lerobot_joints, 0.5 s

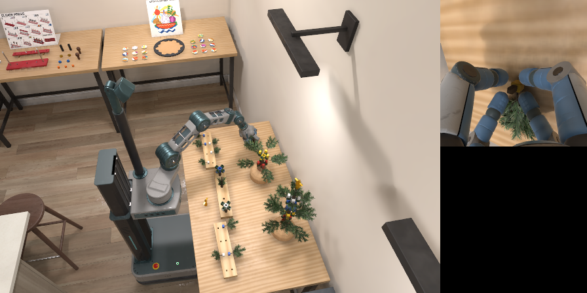R joints -65 35 52 70 15 34 -117, 683 377 29, 45 0 -89, -64 70 -32, 26, tips 0 -22 157, 23 0 158, 0 23 157, -23 0 157. Torso joints 593. Base. Camera 303 -984 1665, 7 63 -77, 99 -12 -1
{"j1.pos": -64.7, "j2.pos": 34.9, "j3.pos": 51.6, "j4.pos": 69.9, "j5.pos": 15.3, "j6.pos": 33.7, "j7.pos": -117.5, "grip.pos": 16, "thumb_x.pos": 0.0, "thumb_y.pos": -22.4, "thumb_z.pos": 157.1, "index_x.pos": 23.0, "index_y.pos": 0.0, "index_z.pos": 157.5, "middle_x.pos": 0.0, "middle_y.pos": 22.8, "middle_z.pos": 157.3, "ring_x.pos": -23.0, "ring_y.pos": 0.0, "ring_z.pos": 157.5, "t1.pos": 593.3, "forward.pos": 0.0, "left.pos": 0.0, "turn_left.pos": 0.0}

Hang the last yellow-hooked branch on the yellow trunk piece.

{"j1.pos": -64.7, "j2.pos": 35.3, "j3.pos": 51.6, "j4.pos": 70.4, "j5.pos": 14.3, "j6.pos": 32.9, "j7.pos": -117.4, "grip.pos": 16, "thumb_x.pos": 0.0, "thumb_y.pos": -20.5, "thumb_z.pos": 157.2, "index_x.pos": 20.4, "index_y.pos": 0.0, "index_z.pos": 157.6, "middle_x.pos": 0.0, "middle_y.pos": 20.5, "middle_z.pos": 157.4, "ring_x.pos": -20.4, "ring_y.pos": 0.0, "ring_z.pos": 157.5, "t1.pos": 593.4, "forward.pos": 0.0, "left.pos": 0.0, "turn_left.pos": 0.0}
